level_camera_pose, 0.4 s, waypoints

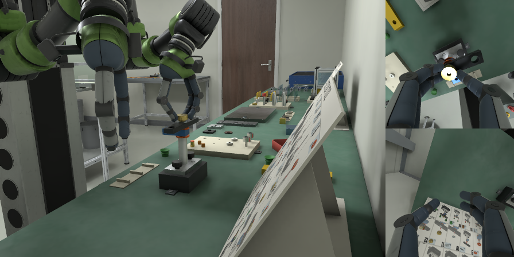R -113 101 422, 0 100 0, -12 0 99, 38, tips 0 -28 145, 12 27 147, -12 27 147. L -32 136 746, 4 100 2, -82 4 -58, 22, tips 0 20 145, 12 -19 146, -12 -18 146. Base. Camera 313, -1 23 97, 100 3 0
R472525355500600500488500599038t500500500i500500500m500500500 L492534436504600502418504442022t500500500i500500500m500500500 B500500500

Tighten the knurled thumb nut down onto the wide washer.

R472525355500600500487500599039t500500501m500501500 L492534436501600504472504404032t500507500i500494500m500494500 B500499500
